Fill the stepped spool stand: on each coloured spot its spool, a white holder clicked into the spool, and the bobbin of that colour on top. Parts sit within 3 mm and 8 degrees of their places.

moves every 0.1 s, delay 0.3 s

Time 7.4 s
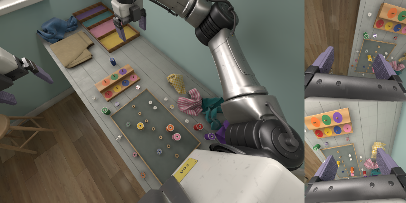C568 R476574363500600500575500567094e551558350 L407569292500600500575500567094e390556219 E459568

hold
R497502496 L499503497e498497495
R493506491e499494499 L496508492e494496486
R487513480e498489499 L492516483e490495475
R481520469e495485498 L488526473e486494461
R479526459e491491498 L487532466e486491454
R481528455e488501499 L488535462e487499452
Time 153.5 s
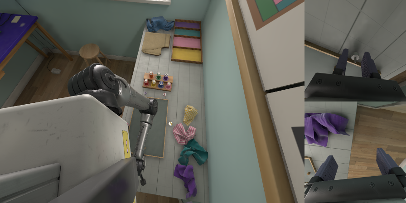C568 R548669166500600500520500402094e513603094 L478699223500600500402500480033e494652303 E579569

hold
hold
hold
hold
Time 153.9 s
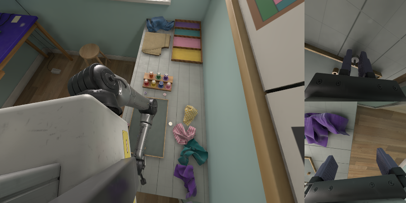C568 R548669166500600500520500402094e513603094 L478700223500600500402500480018e493652303 E579569

L500493500
L501486501
L503479508500498500500
L505478516500496500500
L505483518500496500500
L503491514500497500500
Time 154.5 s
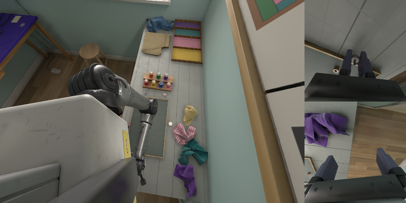C568 R548669166500600500520500402094e513603094 L478695224500600500402500479018e494652304 E579569

L502496507
hold
hold
hold
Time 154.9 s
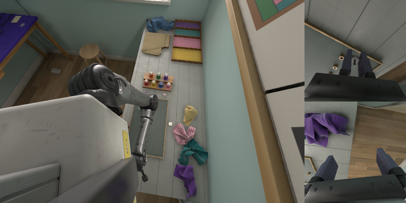C568 R548669166500600500520500402094e513603094 L480690230500600500403500475018e494650310 E579569

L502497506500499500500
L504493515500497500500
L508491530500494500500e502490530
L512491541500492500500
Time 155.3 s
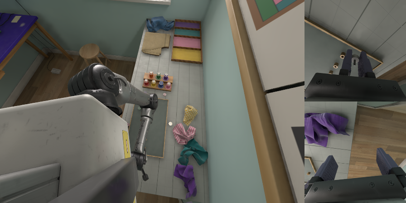C568 R548669166500600500520500402094e513603094 L480689231500600500403500474018e494650311 E579569

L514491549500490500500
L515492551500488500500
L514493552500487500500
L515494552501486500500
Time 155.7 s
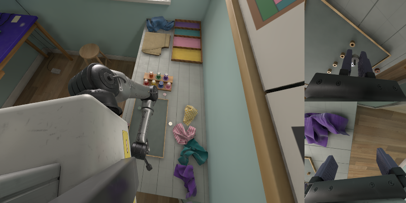C568 R548669166500600500520500402094e513603094 L486685249500600499408500462010e494644328 E579569

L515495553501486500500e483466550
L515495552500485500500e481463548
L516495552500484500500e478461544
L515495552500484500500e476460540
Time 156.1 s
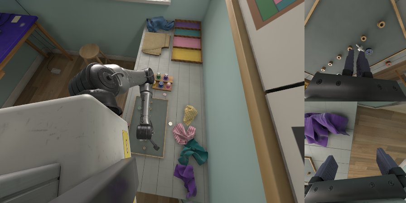C568 R548669166500600500520500402094e513603094 L491682269500600500416500446010e487632350 E579569

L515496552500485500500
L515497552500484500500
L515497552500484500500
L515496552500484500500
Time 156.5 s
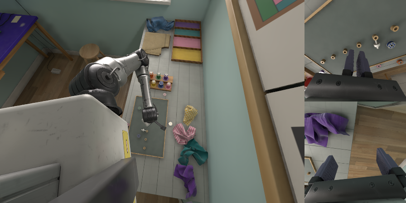C568 R548669166500600500520500402094e513603094 L499680293500600500433500426010e477615368 E579569

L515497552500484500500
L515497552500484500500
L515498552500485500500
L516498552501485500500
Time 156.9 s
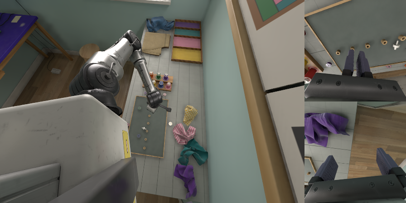C568 R548669166500600500520500402094e513603094 L504679313500600500450500414010e466599377 E579569

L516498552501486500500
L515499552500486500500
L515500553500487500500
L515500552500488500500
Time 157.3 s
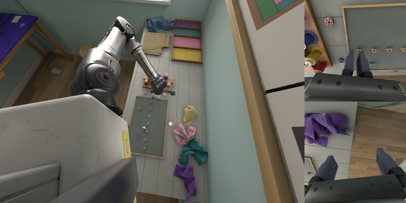C568 R548669166500600500520500402094e513603094 L511678335500600500470500405010e459588381 E579569

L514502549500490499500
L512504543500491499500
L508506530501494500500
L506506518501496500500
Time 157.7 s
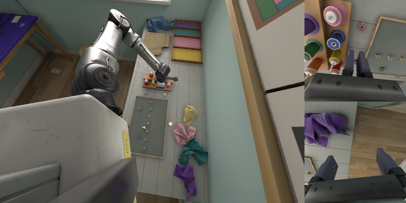C568 R548669166500600500520500402094e513603094 L517678357500600499487499401010e456583382 E579569

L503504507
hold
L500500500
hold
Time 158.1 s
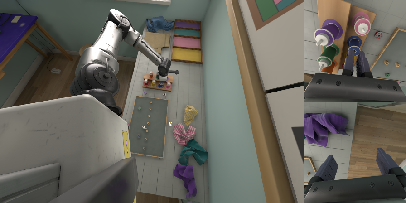C568 R548669166500600500520500402094e513603094 L520680366500600500494500400010e457584382 E579569

L500500500500500500523
L498498495
L495495488500500501500
L489494475500501502500
L484495461500502503500
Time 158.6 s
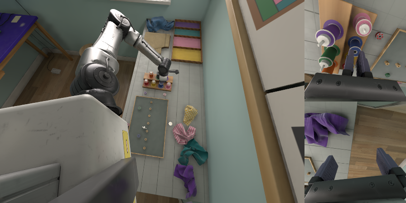C568 R548669166500600500520500402094e513603094 L519680365500600500494500400014e457584382 E579569

L480497452501503504500e505504499
L478498448501504506500
L478499448501504508500
L477501448502505509500
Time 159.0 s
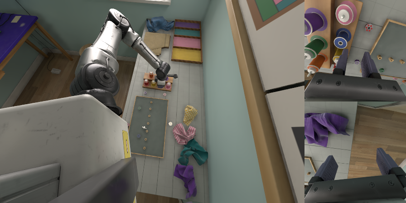C568 R548669166500600500520500402094e513603094 L513678350496600501491501400033e457584382 E579569

L478502448502506509500
L478502448501506509500
L478503448501505510500
L477504449502505510500
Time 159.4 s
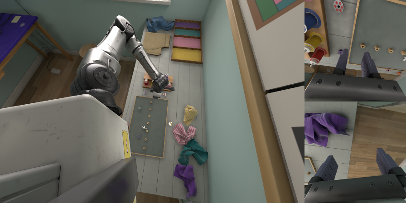C568 R548669166500600500520500402094e513603094 L504678329485599504484502401033e463592380 E579569

L478505448502506510500e531538478
L478506449502506509500
L479508449501505508500
L478511449501504508500
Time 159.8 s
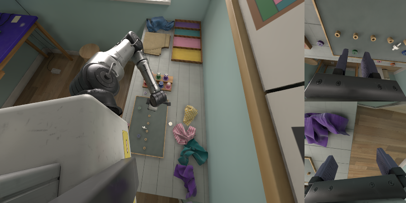C568 R548669166500600500520500402094e513603094 L493680304470595509475501403033e474608372 E579569

L480515453501503506500
L483518457501502504500
L487518470500501503500
L493516484500501502500
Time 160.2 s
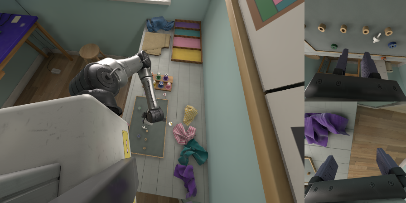C568 R550669166500600500521500402094e516603095 L487685286462592512470500405033e485626358 E579569

L498510495
L500504499
L500501500
hold
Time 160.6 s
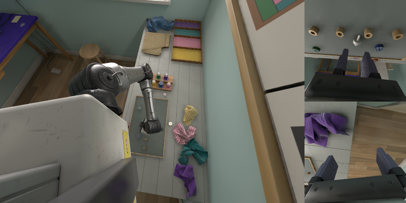C568 R550669167500600500521500402094e516603095 L483691277459590514469500405033e486633350 E579569

hold
L500504501500501500500
L499511502500503500500
L499515501
L499515500500501500477e502502498
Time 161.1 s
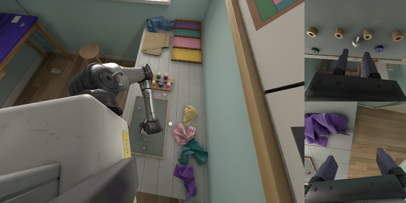C568 R550669166500600500521500402094e516603095 L483692277460590514468500405033e486633349 E579569

L500512500
L501509501
L500505500
hold
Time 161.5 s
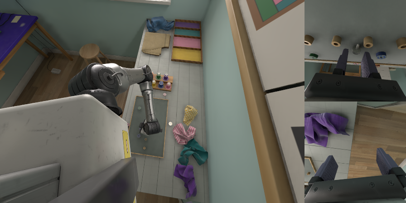C568 R550669166500600500521500402094e516603095 L483698278460590514466500406029e486634348 E579569

hold
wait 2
L500493500500500499500
L502485501499499498500
L510481507499495493500
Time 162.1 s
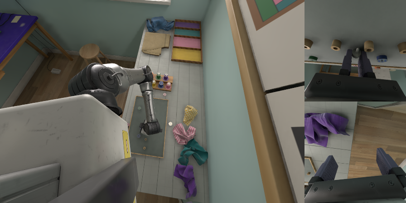C568 R548669166500600500520500402094e513603094 L481698277460590515465500406018e486635348 E579569

L517483514499492490500
L517488514498493491500
L512494509498496493500
L506498504
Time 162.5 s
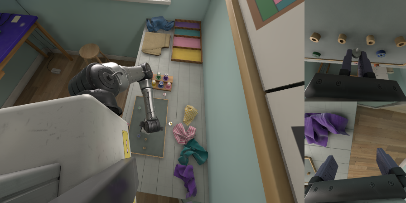C568 R548669166500600500520500402094e513603094 L485692280467594511472502404018e484630353 E579569

hold
hold
hold
L505499503500498498500
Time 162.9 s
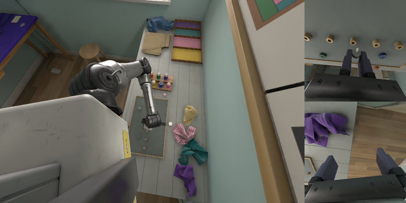C568 R548669166500600500520500402094e513603094 L488690283473596509475502403018e483628356 E579569

L511497508500496495500
L520496516499494492500
L527496523498492488500
L532499526497490486500
L533504526497489485500
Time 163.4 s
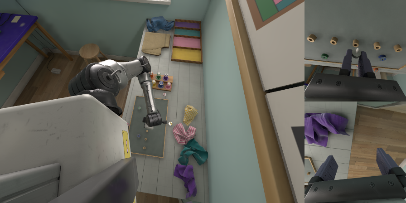C568 R548669166500600500520500402094e513603094 L493689286479597507480503402018e481625359 E579569

L528513522498490486500
L522519517498491487500e491494506
L512519509499493491500
L505514504499496494500
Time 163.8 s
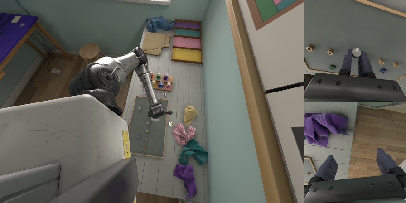C568 R548669166500600500520500402094e513603094 L506691297498600501495501400018e475618366 E579569

L501511500
L500510500
L500508500
L500506500
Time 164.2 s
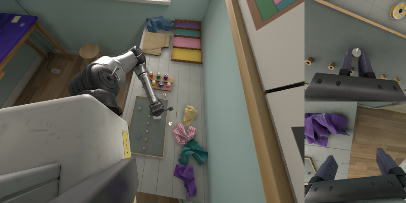C568 R548669166500600500520500402094e513603094 L509698299508600500502500400018e473618366 E579569

hold
hold
hold
L500501500500500500516
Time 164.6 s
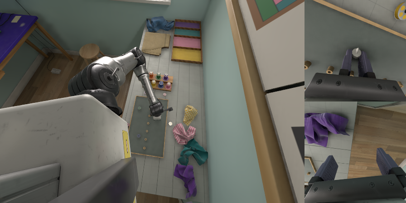C568 R548669166500600500520500402094e513603094 L510700299508600500502500400018e473619366 E579569

hold
hold
hold
hold
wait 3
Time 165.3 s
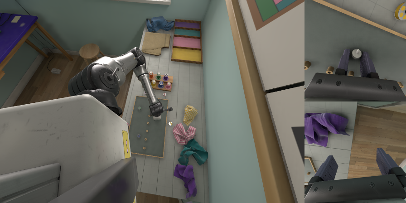C568 R548669166500600500520500402094e513603094 L510700299508600500502500400034e473619366 E579569

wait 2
L500493500
L500485500
L503477500500500502500
L507476500500500506500
L514484501500500510500
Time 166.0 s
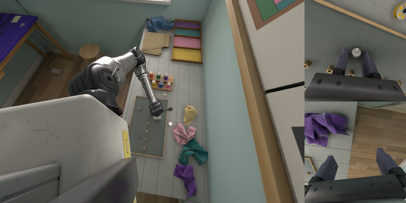C568 R548669166500600500520500402094e513603094 L510697299508600500502500400034e473618366 E579569

L518495501500500512500
L514502500500500510500
L508505499500500507500
L503504500
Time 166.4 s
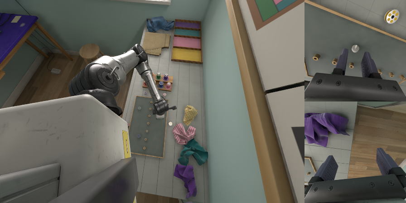C568 R548669166500600500520500402094e513603094 L514691299496600500502500400034e479616366 E579569

hold
hold
hold
L499507500
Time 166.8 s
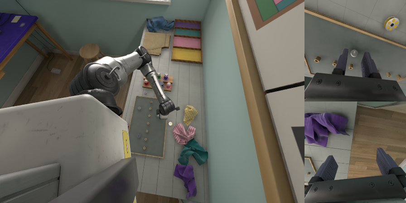C568 R548669166500600500520500402094e513603094 L517692299490599500502500400034e482617365 E579569

L499513500
L499516499
L500515500500500500477
L500512501
L500508500
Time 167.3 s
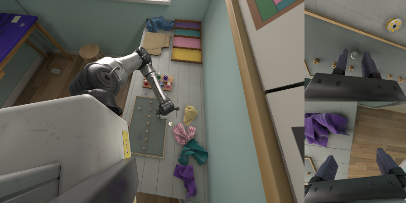C568 R548669166500600500520500402094e513603094 L516695299490599500502500400034e482619364 E579569

hold
L500501500
hold
hold
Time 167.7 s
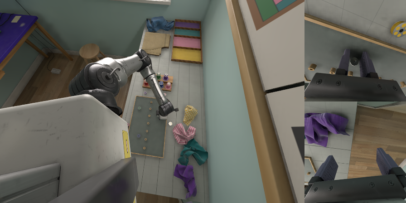C568 R548669166500600500520500402094e513603094 L516700299490599500502500400019e482620362 E579569

hold
L500500500500500500490
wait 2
L500492500e502495503
L500484501500499498500e501491506
L502477507502497494500
L502475512503495490500
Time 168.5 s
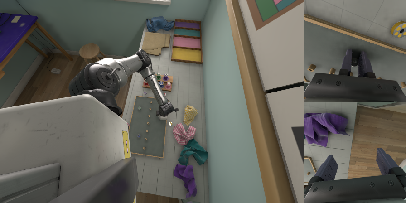C568 R548669166500600500520500402094e513603094 L516699299490599500502500400018e482620363 E579569

L501479512502496491500
L501487510502497494500
hold
L501499501
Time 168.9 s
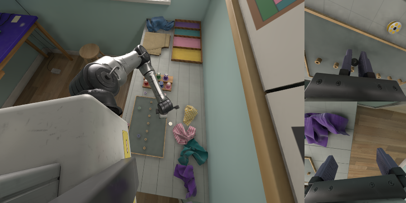C568 R548669166500600500520500402094e513603094 L517690302500600502507502400018e478614368 E579569

L500500500500500499500
hold
hold
L500496504501499498500
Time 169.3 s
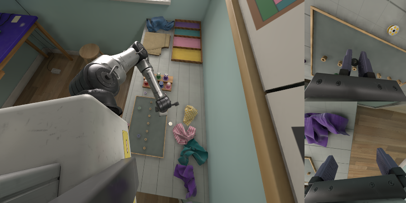C568 R548669166500600500520500402094e513603094 L517688304503600504509503400018e477613369 E579569

L501492510502497495500
L501489522503495491500
L502488532504493488500
L502488538505492485500
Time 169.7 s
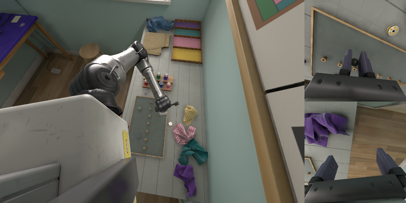C568 R548669166500600500520500402094e513603094 L517687305506600505510504401018e475612370 E579569

L503489540505491484500
L503490540505491484500
L503491541505491484500
L502491542505491484500
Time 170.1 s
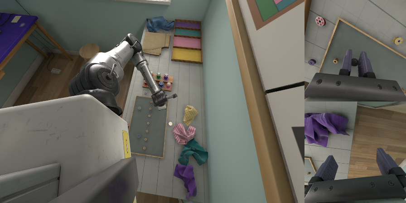C568 R548669166500600500520500402094e513603094 L518681321526596513524507403018e465602376 E579569

L502492542505491484500
L502493542506491484500
L502494541506491484500
L502495542505491484500
